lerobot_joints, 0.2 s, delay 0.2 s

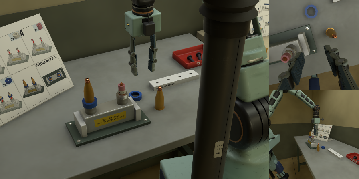R joints -14 26 -3 99 2 56 -2, 512 105 189, -1 1 -100, 22 -98 -1, 48. Torso joints 405. Base. Camera -476 335 775, 82 -17 -55, -21 -98 -2
{"j1.pos": -14.3, "j2.pos": 25.8, "j3.pos": -2.8, "j4.pos": 98.8, "j5.pos": 2.0, "j6.pos": 55.8, "j7.pos": -1.9, "grip.pos": 34, "t1.pos": 405.2, "forward.pos": 0.0, "left.pos": 0.0, "turn_left.pos": 0.0}

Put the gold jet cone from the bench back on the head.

{"j1.pos": -7.7, "j2.pos": 31.5, "j3.pos": -3.6, "j4.pos": 99.8, "j5.pos": 2.8, "j6.pos": 49.1, "j7.pos": -9.6, "grip.pos": 34, "t1.pos": 405.2, "forward.pos": 0.0, "left.pos": 0.0, "turn_left.pos": 0.0}
